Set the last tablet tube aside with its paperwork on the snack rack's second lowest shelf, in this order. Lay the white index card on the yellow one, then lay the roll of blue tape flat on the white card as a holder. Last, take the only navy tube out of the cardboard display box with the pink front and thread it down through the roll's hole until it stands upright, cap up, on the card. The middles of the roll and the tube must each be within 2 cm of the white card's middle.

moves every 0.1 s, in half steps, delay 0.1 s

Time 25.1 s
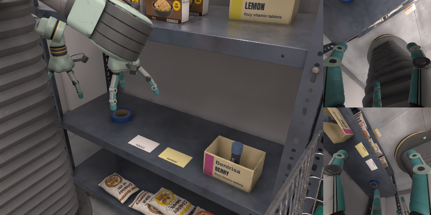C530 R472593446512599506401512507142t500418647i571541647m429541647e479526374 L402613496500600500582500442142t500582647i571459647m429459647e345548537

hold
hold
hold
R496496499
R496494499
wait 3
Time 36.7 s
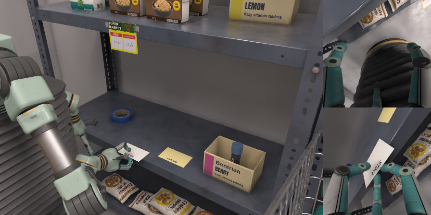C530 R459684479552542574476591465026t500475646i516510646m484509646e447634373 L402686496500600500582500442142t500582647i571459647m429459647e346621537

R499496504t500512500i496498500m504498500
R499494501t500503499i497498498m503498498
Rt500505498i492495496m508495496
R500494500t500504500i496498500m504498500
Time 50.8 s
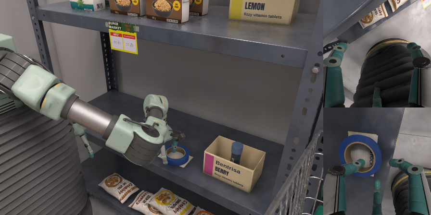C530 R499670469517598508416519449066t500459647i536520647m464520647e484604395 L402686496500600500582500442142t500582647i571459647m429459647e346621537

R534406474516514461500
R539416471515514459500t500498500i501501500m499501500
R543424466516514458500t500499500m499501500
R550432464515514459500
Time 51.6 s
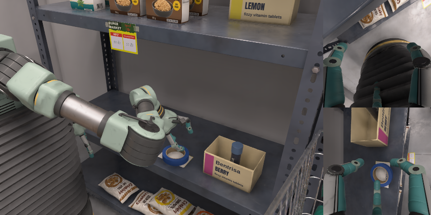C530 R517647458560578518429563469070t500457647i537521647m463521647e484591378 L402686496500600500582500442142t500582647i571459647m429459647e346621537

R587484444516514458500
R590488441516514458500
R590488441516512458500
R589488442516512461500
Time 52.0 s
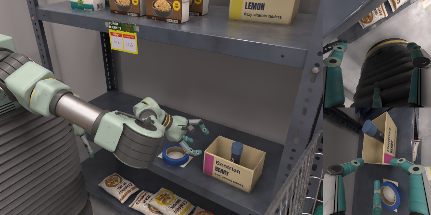C530 R532645449578560519443580481070t500456647i537521647m463521647e483587372 L402686496500600500582500442142t500582647i571459647m429459647e346622537

R582490447515512462500
R574492453514510467500
R555494466510508474500
R535494475506506481500
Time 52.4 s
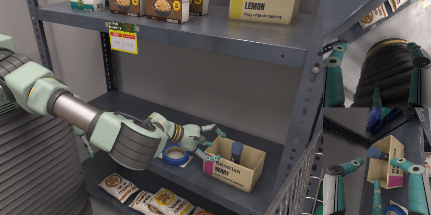C530 R546644442589542518459591491070t500456647i537521647m463521647e482586369 L402686496500600500582500442142t500582647i571459647m429459647e346622537

R518496486
hold
hold
hold
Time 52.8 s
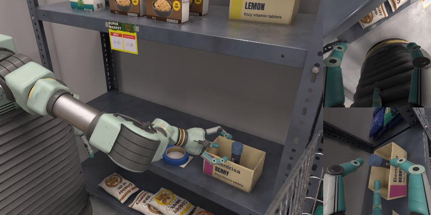C530 R548644440591538518462592492070t500456647i537521647m463521647e481587369 L402686496500600500582500442142t500582647i571459647m429459647e346622537

R514502502501500499500
R530508505
R545514510
R549514511t500503500i498499500m502499500
R549516511t500505499i494497499m506497499
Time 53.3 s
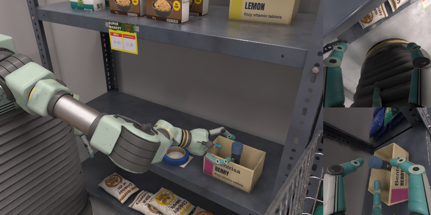C530 R553645441591538518463593493070t500456647i537521647m463521647e481591372 L402686496500600500582500442142t500582647i571459647m429459647e346622537

R546514509t500503500i497498500m503498500
R533510505t500510500i492495500m508495500
R518506500t500511500i490494500m510494500
R507500501t500512500i490494500m510494500
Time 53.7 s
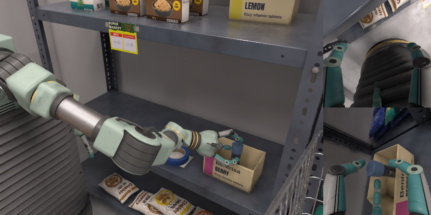C530 R561648442591538518463593493055t500465647i531518646m469518646e482594375 L402686496500600500582500442142t500582647i571459647m429459647e346622537

R501498501t500512500i490494500m510494500
R501496501t500506500i490494500
R500498500t500503498i497498498m504497498
R500500500t500510495i490494494m512492494
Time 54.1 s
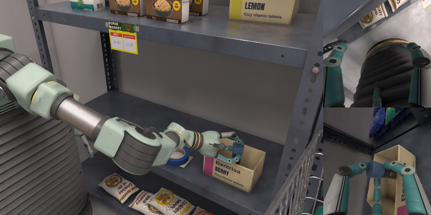C530 R561648443591538518463593493039t500472648i523513648m476514648e482594375 L402686496500600500582500442142t500582647i571459647m429459647e346622537

R500496500t500513494i487493492m514491492
R501478501i487493494
R500452503m512491494
R502412504t500512496i488493495
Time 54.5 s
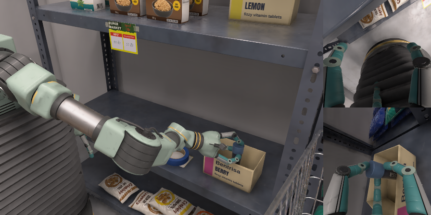C530 R562648443591538518463593493037t500473646i522513646m478514646e482593375 L402686496500600500582500442142t500582647i571459647m429459647e346622537

R502382504t500513495i487491494m514489493
R503364505t500515495i485490493m516488492 L497498500
R504366504t500516493i483489491m518486490
R503392503
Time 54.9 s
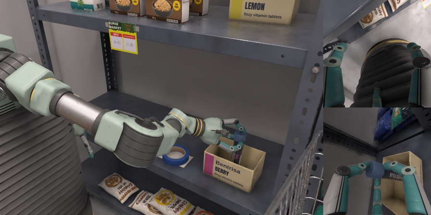C530 R562630444591538518463593493036t500473646i522513646m478514646e484582371 L402686496500600500582500442142t500582647i571459647m429459647e346622537

R500426500
R497458500
hold
hold
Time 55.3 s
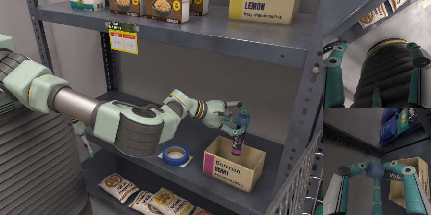C530 R563619444591538518463593493036t500473646i521513645m477514646e484578370 L402686496500600500582500442142t500582647i571459647m429459647e345622537

hold
R499496499
hold
R477496511500494497500
R438498533500488497500
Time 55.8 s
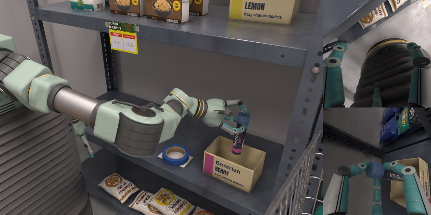C530 R563618444591538518463593493036t500473646i521513645m477514646e484578370 L402686496500600500582500442142t500582647i571459647m429459647e345622537

R400498556500480497500i484488492m517485491
R378498568500478497500
R371498573498476496500
R373496574498476496500
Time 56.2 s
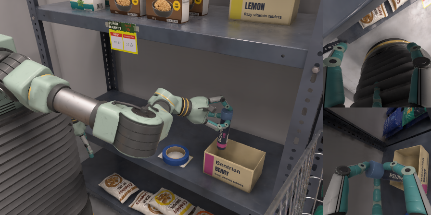C530 R545619454589536528466593488036t500472646i521512645m477513646e484579370 L402686496500600500582500442142t500582647i571459647m429459647e345622537

R374494575497476497500
R374492573499476499500
R372500571499476499500
R378510568500476497500
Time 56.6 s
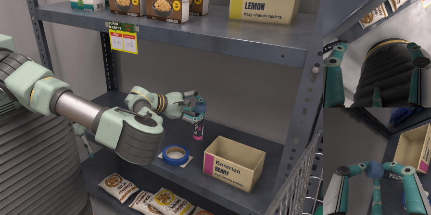C530 R524619466585536540469593483036t500472646i521512645m477513646e484587374 L402686496500600500582500442142t500582647i571459647m429459647e346622537

R395536562500480497500
R421566547500484497500t500517493i486488492
R449594530
R474610514
